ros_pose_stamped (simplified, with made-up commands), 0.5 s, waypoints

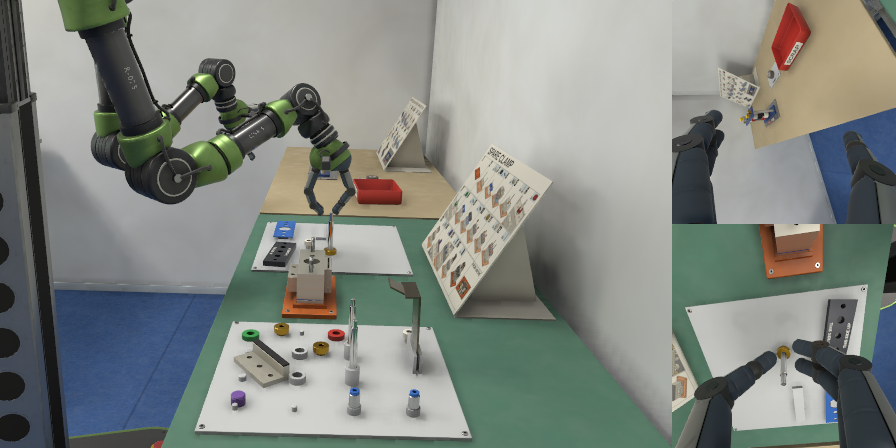R 540 -30 932, 0 -1 -100, -96 28 0, 18, tips 0 -17 144, 12 18 145, -12 19 145. L 468 491 1025, 71 50 -50, -41 -28 -87, 126, tips 0 75 145, 12 -74 147, -12 -74 147. Base. Camera 189 -1301 1282, 27 92 -28, 96 -27 4
right_pose: {position: {x: 0.5396, y: -0.0295, z: 0.9319}, orientation: {x: 0.598, y: -0.801, z: 0.002, w: 0.004}}
right_gripper: {position: 0.0177}
right_thumb: {thumb_x: 0.0000, thumb_y: -0.0166, thumb_z: 0.1436}
right_index: {index_x: 0.0115, index_y: 0.0175, index_z: 0.1453}
right_middle: {middle_x: -0.0115, middle_y: 0.0188, middle_z: 0.1454}
left_pose: {position: {x: 0.4680, y: 0.4909, z: 1.0253}, orientation: {x: -0.767, y: 0.400, z: -0.231, w: 0.445}}
left_gripper: {position: 0.1261}
left_thumb: {thumb_x: 0.0000, thumb_y: 0.0752, thumb_z: 0.1454}
left_index: {index_x: 0.0115, index_y: -0.0741, index_z: 0.1465}
left_middle: {middle_x: -0.0115, middle_y: -0.0741, middle_z: 0.1465}
base: {forward: 0.0000, left: 0.0000, turn_left: 0.000}

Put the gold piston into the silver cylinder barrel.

right_pose: {position: {x: 0.5610, y: 0.0265, z: 0.9317}, orientation: {x: 0.595, y: -0.803, z: 0.000, w: 0.000}}
right_gripper: {position: 0.0251}
right_thumb: {thumb_x: 0.0000, thumb_y: -0.0215, thumb_z: 0.1455}
right_index: {index_x: 0.0115, index_y: 0.0208, index_z: 0.1469}
right_middle: {middle_x: -0.0115, middle_y: 0.0207, middle_z: 0.1472}
left_pose: {position: {x: 0.4681, y: 0.4914, z: 1.0250}, orientation: {x: -0.767, y: 0.400, z: -0.231, w: 0.445}}
